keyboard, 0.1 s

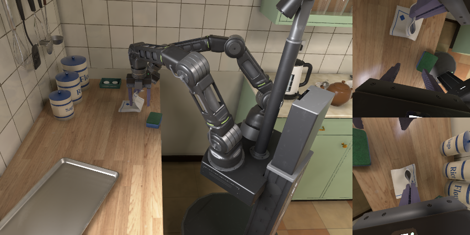R -170 724 1252, -52 85 -1, -85 -52 -2, 3. L -137 701 1096, 0 100 0, 100 0 5, 70. Camera 824, 3 58 82, 100 -5 0

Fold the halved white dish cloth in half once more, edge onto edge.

R> a11 f11 l1 x3
